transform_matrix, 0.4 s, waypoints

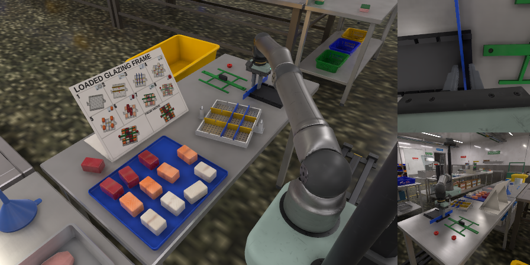R 530 -555 30, 0 0 -100, 100 0 0, 20. Base. Camera -8 547 749, 48 -58 -65, -78 -63 -1
matrix: -0.005 1.000 0.003 0.530 1.000 0.005 0.002 -0.555 0.002 0.003 -1.000 0.030; gripper: 0.020
base: 0.000 0.000 0.000

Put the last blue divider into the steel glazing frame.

matrix: -0.005 1.000 0.003 0.531 1.000 0.005 0.002 -0.554 0.002 0.003 -1.000 0.028; gripper: 0.000
